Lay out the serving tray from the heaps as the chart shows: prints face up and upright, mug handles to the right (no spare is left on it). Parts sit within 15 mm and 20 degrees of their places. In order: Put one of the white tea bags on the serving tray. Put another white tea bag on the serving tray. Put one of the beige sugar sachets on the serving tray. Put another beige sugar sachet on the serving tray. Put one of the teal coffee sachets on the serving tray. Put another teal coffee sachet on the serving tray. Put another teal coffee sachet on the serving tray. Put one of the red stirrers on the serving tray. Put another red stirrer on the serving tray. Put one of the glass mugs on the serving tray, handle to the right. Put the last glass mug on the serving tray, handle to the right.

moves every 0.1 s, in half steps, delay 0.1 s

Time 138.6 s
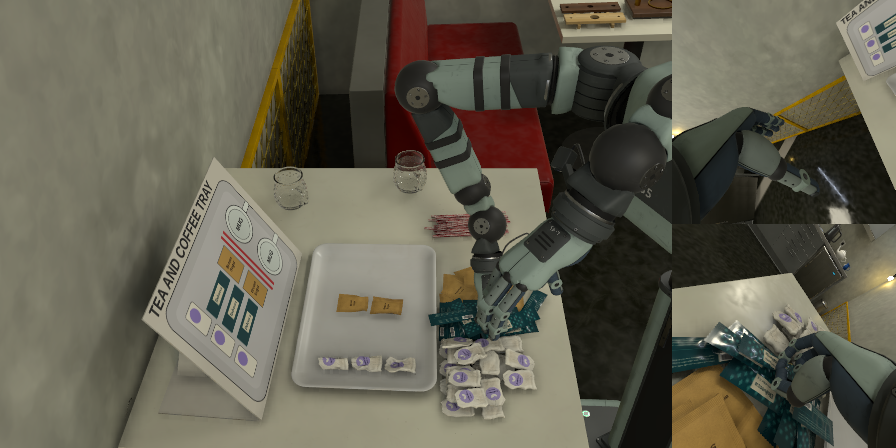C542 R559767464500600500498500400000t513534590i518540591m505538554r492536548e528662511 L544655380500600500591500542080t513510603i518411604m503411605r489410602e631590370

hold
hold
hold
hold
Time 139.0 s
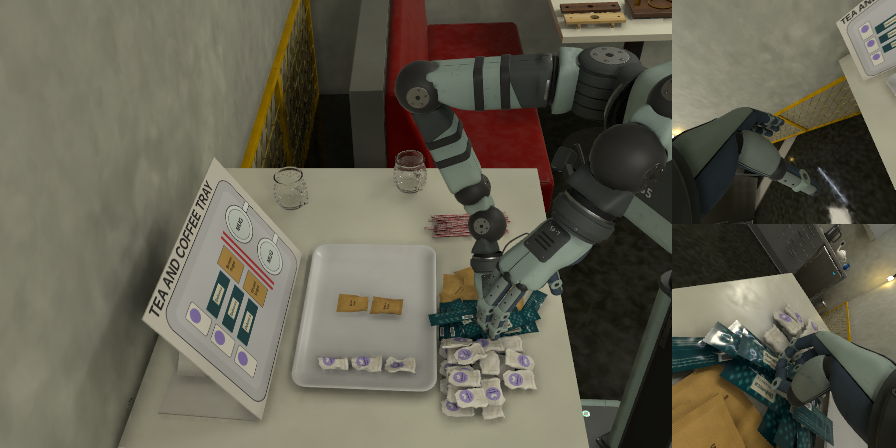C542 R559767464500600500498500400000t513534590i518540591m505538554r492536548e528662511 L544655380500600500591500542080t513510603i518411604m503411605r489410602e631590370

hold
hold
hold
hold
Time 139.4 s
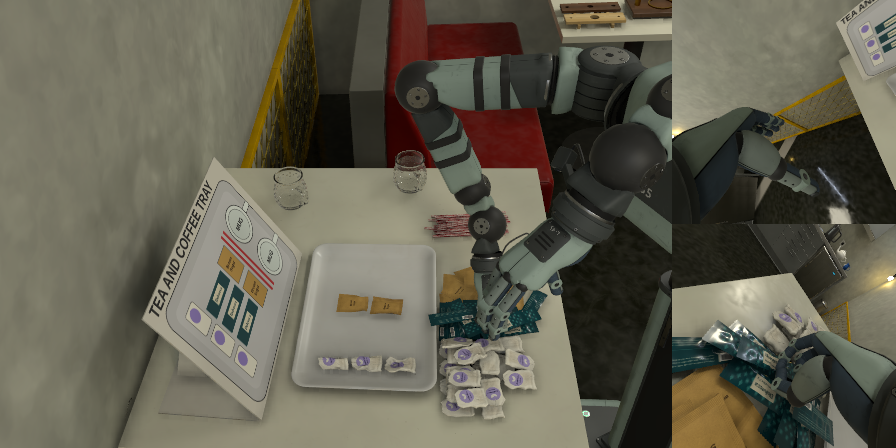C542 R559767464500600500498500400000t513534590i518540591m505538554r492536548e528662511 L544655380500600500591500542080t513510603i518411604m503411605r489410602e631590370

hold
hold
hold
hold
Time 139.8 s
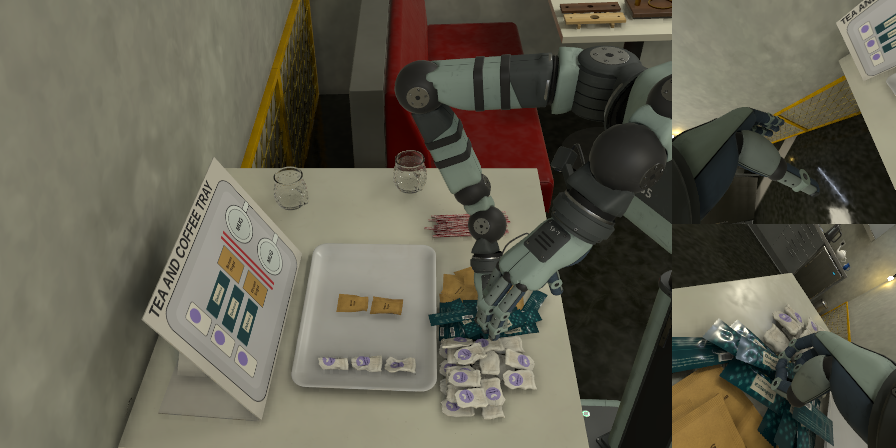C542 R559767464500600500498500400000t513534590i518540591m505538554r492536548e528662511 L544655380500600500591500542080t513510603i518411604m503411605r489410602e631590370

hold
hold
hold
hold
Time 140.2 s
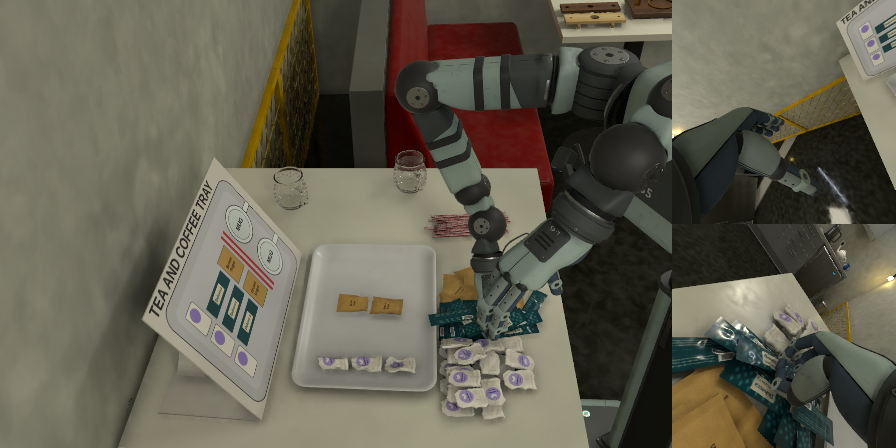C542 R559767464500600500498500400000t513534590i518540591m505538554r492536548e528662511 L544655380500600500591500542080t513510603i518411604m503411605r489410602e631590370

hold
hold
hold
hold
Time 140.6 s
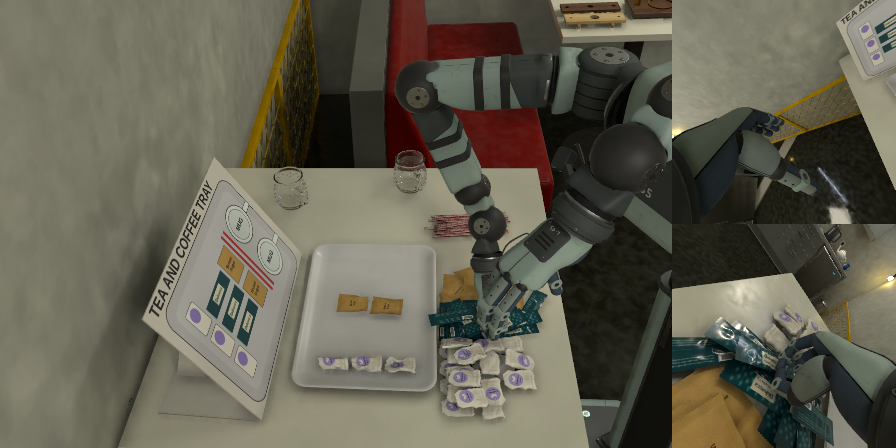C542 R559767464500600500498500400000t513534590i518540591m505538554r492536548e528662511 L544655380500600500591500542080t513510603i518411604m503411605r489410602e631590370

hold
R508496500
R514490500
R514484500
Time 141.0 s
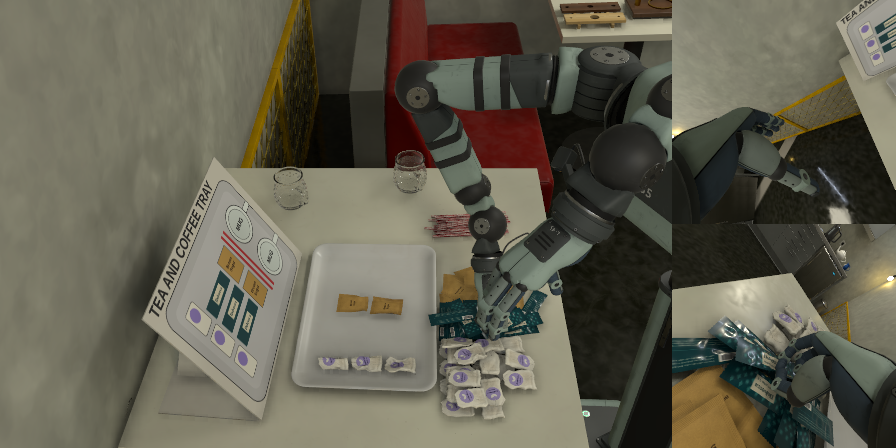C542 R559767464500600500498500400000t513534590i518540591m505538554r492536548e528662512 L544655380500600500591500542080t513510603i518411604m503411605r489410602e631590370

R513478499
R510474499
R506470500
R503466500
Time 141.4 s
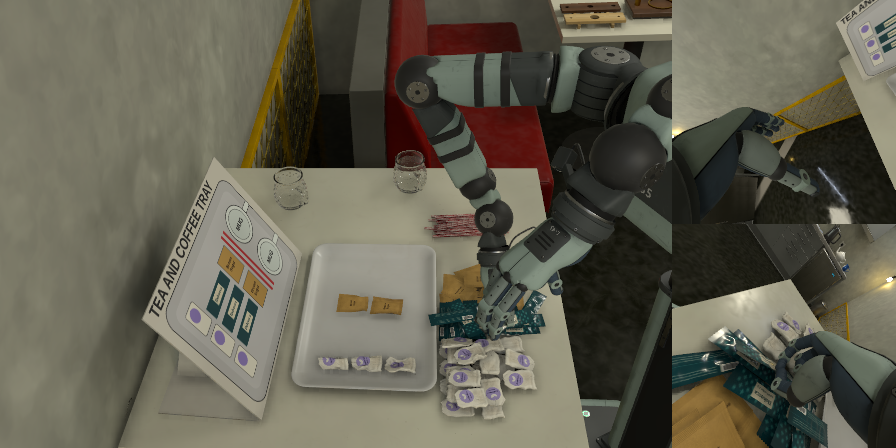C542 R562762464500600500498500400000t513534590i518540591m505538554r492536548e528659513 L544655380500600500591500542080t513510603i518411604m503411605r489410602e631590370

R503466500
R503478500
R503490500
hold
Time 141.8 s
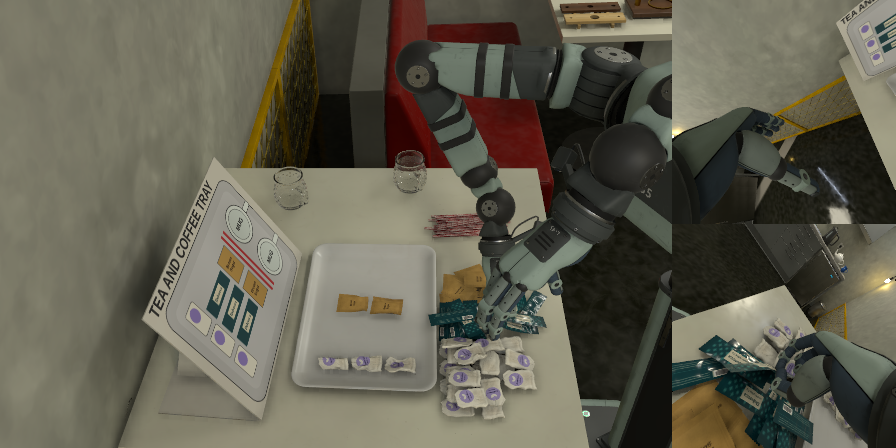C542 R562756464500600500498500400000t513534590i518540591m505538554r492536548e528653514 L544655380500600500591500542080t513510603i518411604m503411605r489410602e631590370

hold
hold
hold
hold
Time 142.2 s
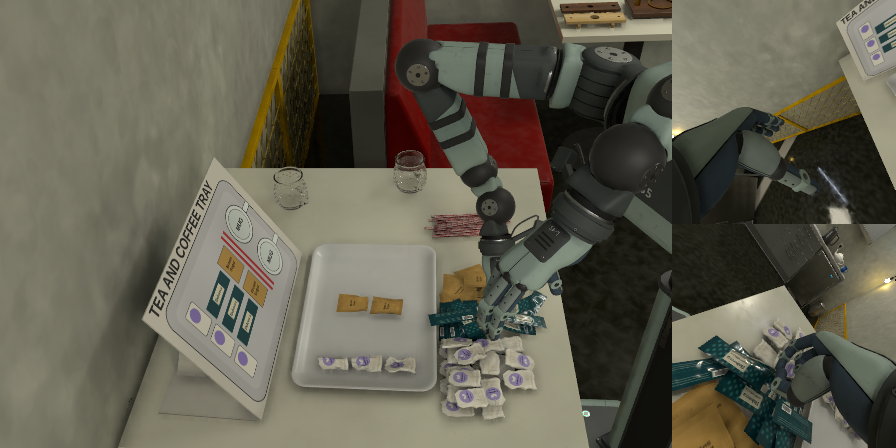C542 R562756464500600500498500400000t513534590i518540591m505538554r492536548e528653514 L544655380500600500591500542080t513510603i518411604m503411605r489410602e631590370

hold
hold
hold
hold
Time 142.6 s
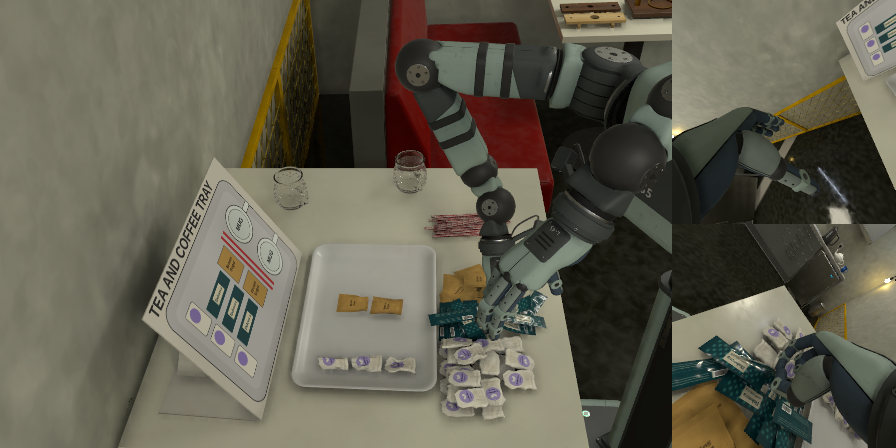C542 R562756464500600500498500400000t513534590i518540591m505538554r492536548e528653514 L544655380500600500591500542080t513510603i518411604m503411605r489410602e631590370

hold
hold
hold
hold
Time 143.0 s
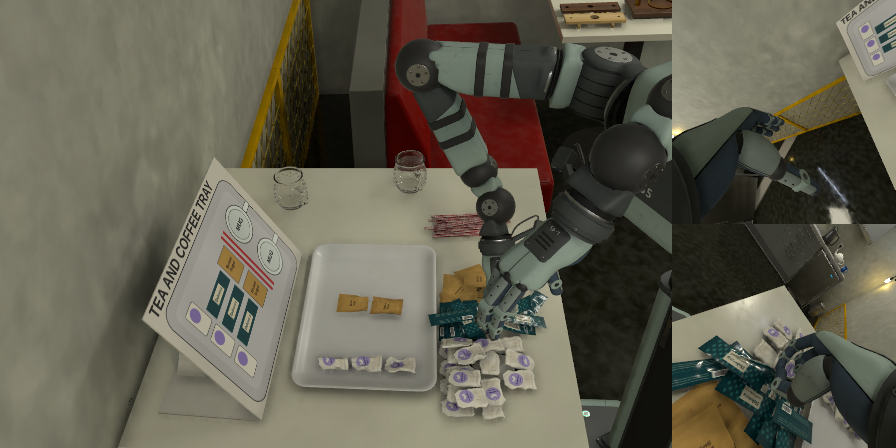C542 R562756464500600500498500400000t513534590i518540591m505538554r492536548e528653514 L544655380500600500591500542080t513510603i518411604m503411605r489410602e631590370

hold
hold
hold
hold
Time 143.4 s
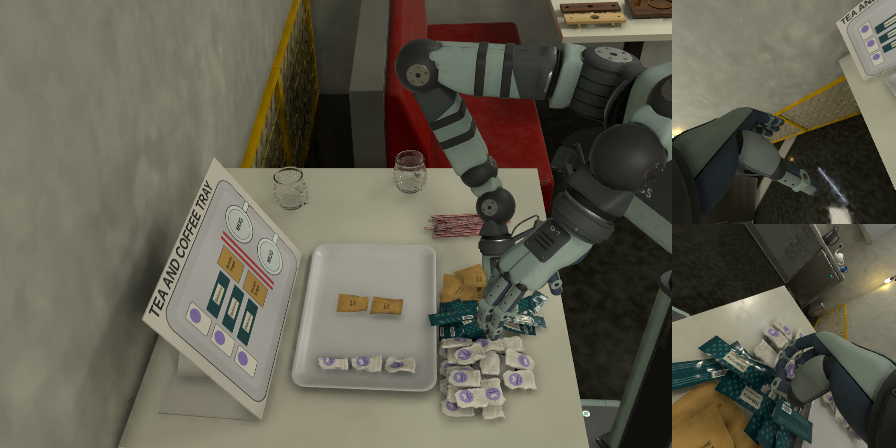C542 R562756464500600500498500400000t513534590i518540591m505538554r492536548e528653514 L544655380500600500591500542080t513510603i518411604m503411605r489410602e631590370

hold
hold
hold
hold
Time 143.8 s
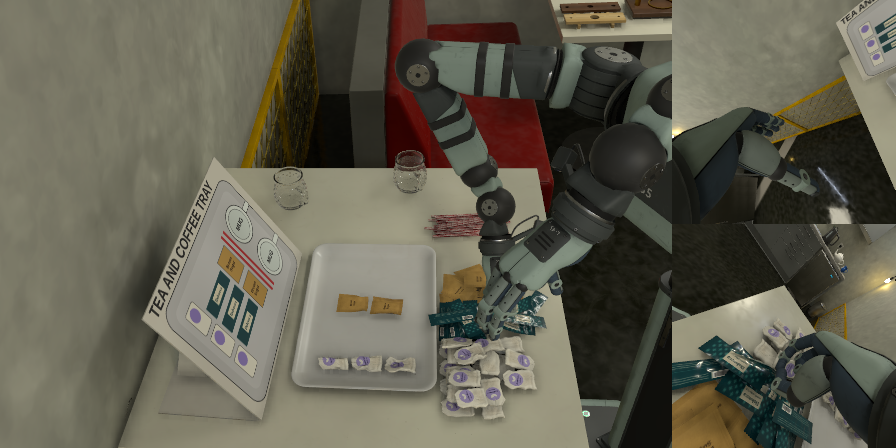C542 R562756464500600500498500400000t513534590i518540591m505538554r492536548e528653514 L544655380500600500591500542080t513510603i518411604m503411605r489410602e631590370

hold
hold
hold
hold
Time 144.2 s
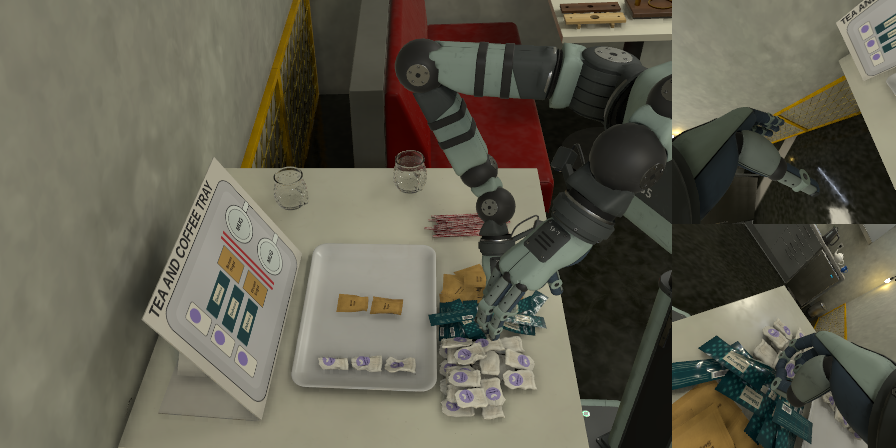C542 R562756464500600500498500400000t513534590i518540591m505538554r492536548e528653514 L544655380500600500591500542080t513510603i518411604m503411605r489410602e631590370

hold
hold
hold
hold
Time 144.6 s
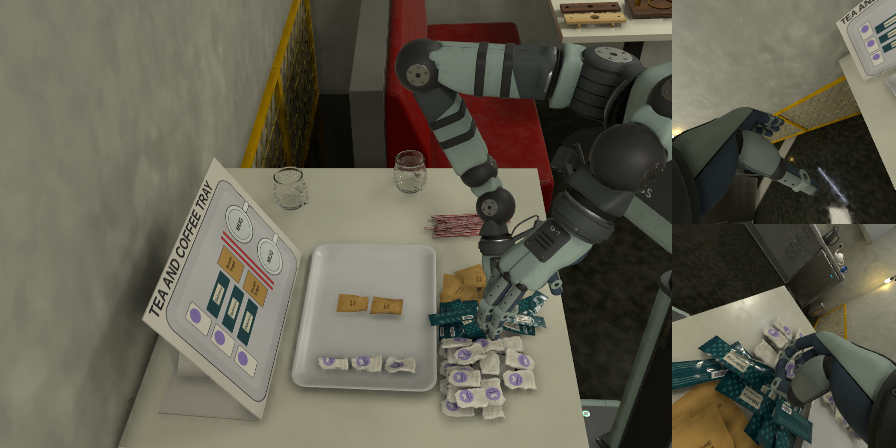C542 R562756464500600500498500400000t513534590i518540591m505538554r492536548e528653514 L544655380500600500591500542080t513510603i518411604m503411605r489410602e631590370

hold
hold
hold
hold
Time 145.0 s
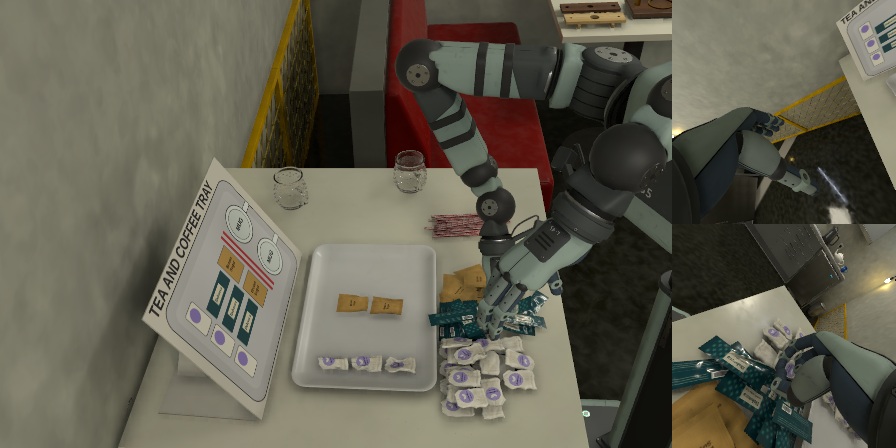C542 R562756464500600500498500400000t513534590i518540591m505538554r492536548e528653514 L544655380500600500591500542080t513510603i518411604m503411605r489410602e631590370

hold
hold
hold
hold
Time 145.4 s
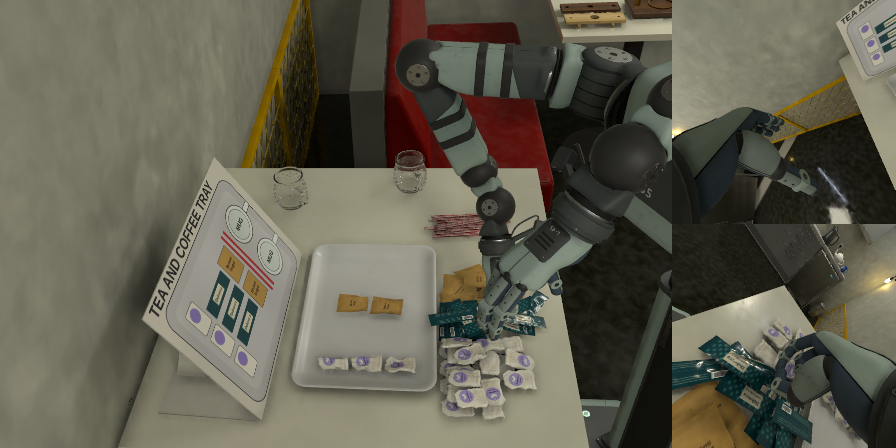C542 R562756464500600500498500400000t513534590i518540591m505538554r492536548e528653514 L544655380500600500591500542080t513510603i518411604m503411605r489410602e631590370

hold
hold
hold
hold
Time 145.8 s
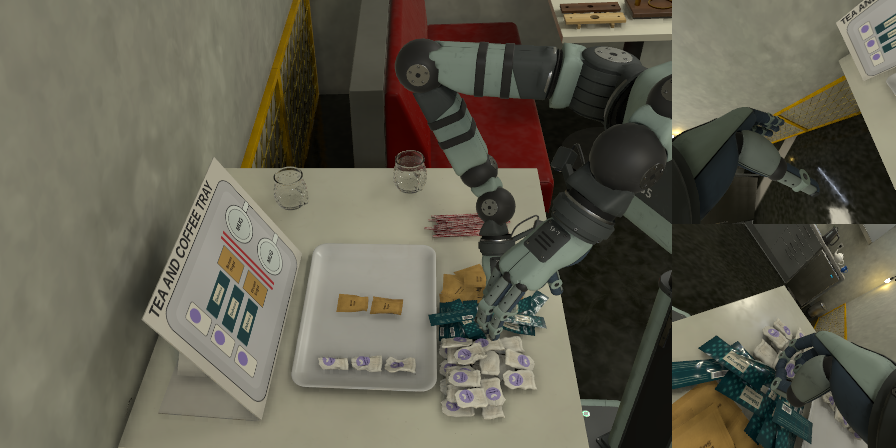C542 R562756464500600500498500400000t513534590i518540591m505538554r492536548e528653514 L544655380500600500591500542080t513510603i518411604m503411605r489410602e631590370

hold
hold
hold
hold
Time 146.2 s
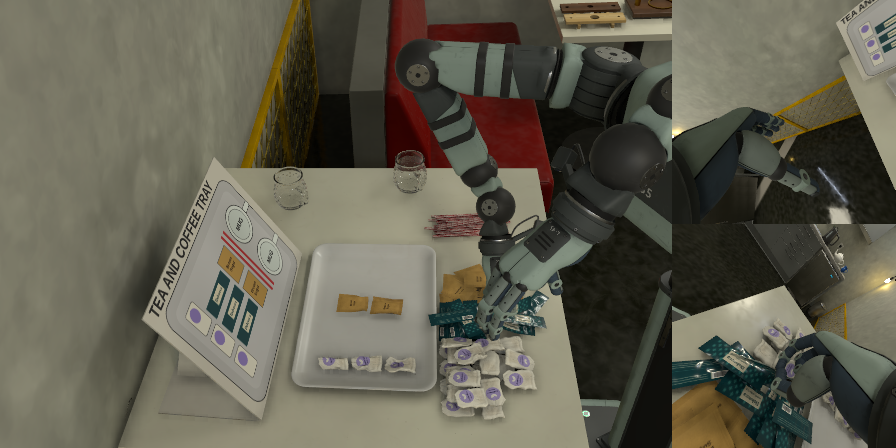C542 R562756464500600500498500400000t513534590i518540591m505538554r492536548e528653514 L544655380500600500591500542080t513510603i518411604m503411605r489410602e631590370

hold
hold
hold
hold
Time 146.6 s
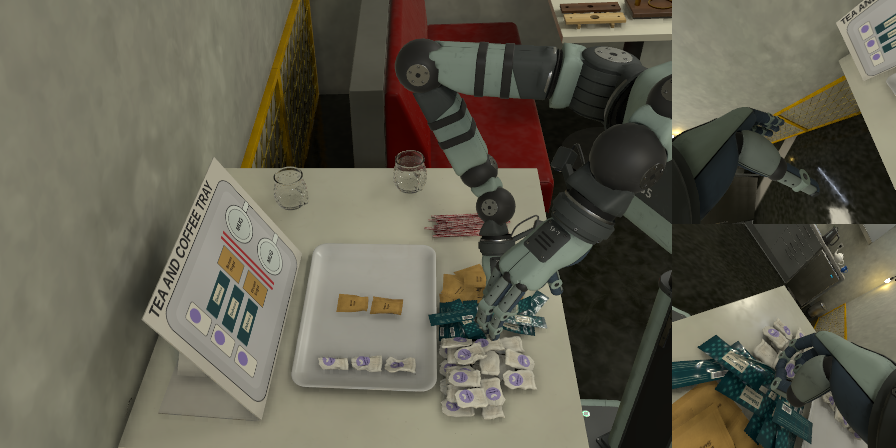C542 R562756464500600500498500400000t513534590i518540591m505538554r492536548e528653514 L544655380500600500591500542080t513510603i518411604m503411605r489410602e631590370

hold
hold
hold
hold
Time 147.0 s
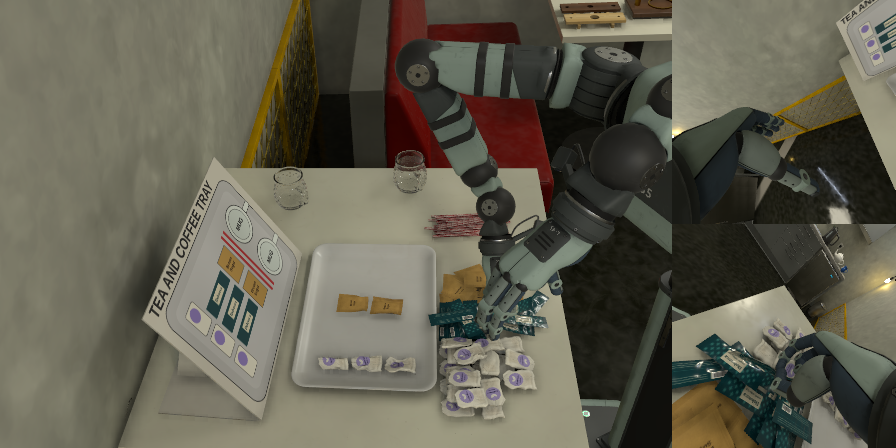C542 R562756464500600500498500400000t513534590i518540591m505538554r492536548e528653514 L544655380500600500591500542080t513510603i518411604m503411605r489410602e631590370

hold
hold
hold
hold
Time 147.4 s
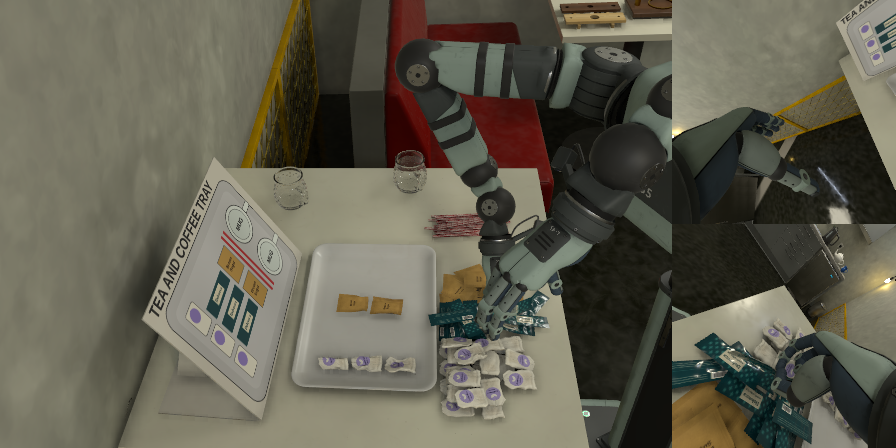C542 R562756464500600500498500400000t513534590i518540591m505538554r492536548e528653514 L544655380500600500591500542080t513510603i518411604m503411605r489410602e631590370

hold
hold
hold
hold
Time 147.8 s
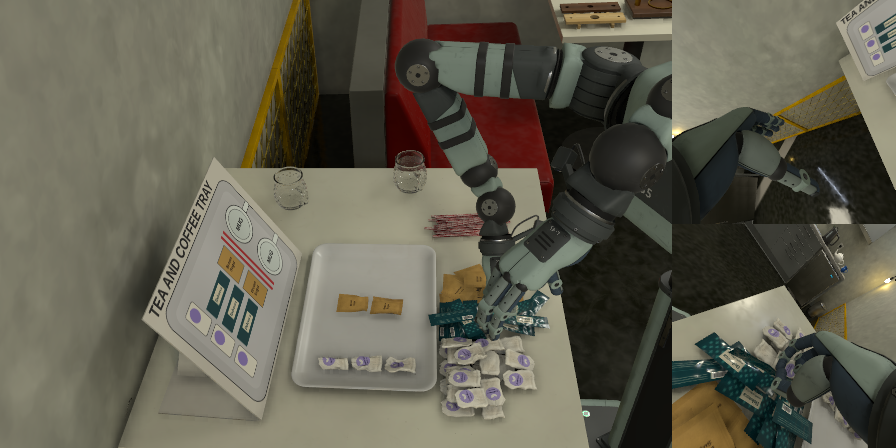C542 R562756464500600500498500400000t513534590i518540591m505538554r492536548e528653514 L544655380500600500591500542080t513510603i518411604m503411605r489410602e631590370

hold
hold
hold
hold
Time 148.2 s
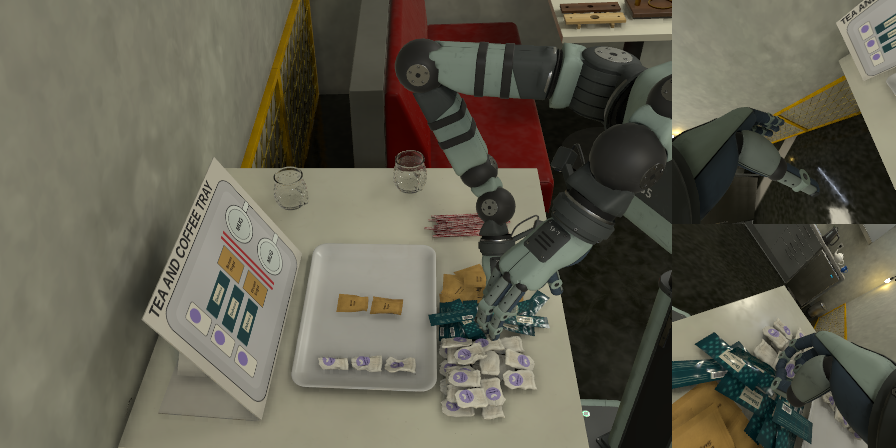C542 R562756464500600500498500400000t513534590i518540591m505538554r492536548e528653514 L544655380500600500591500542080t513510603i518411604m503411605r489410602e631590370

hold
hold
hold
hold
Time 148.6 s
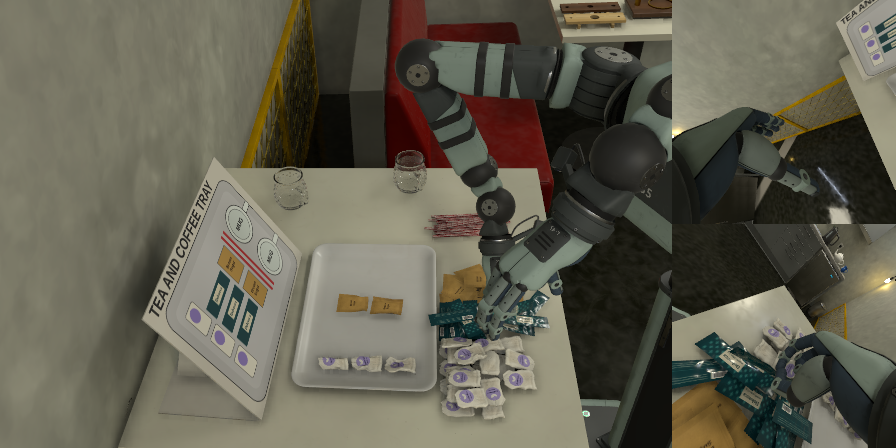C542 R562756464500600500498500400000t513534590i518540591m505538554r492536548e528653514 L544655380500600500591500542080t513510603i518411604m503411605r489410602e631590370

hold
hold
hold
hold
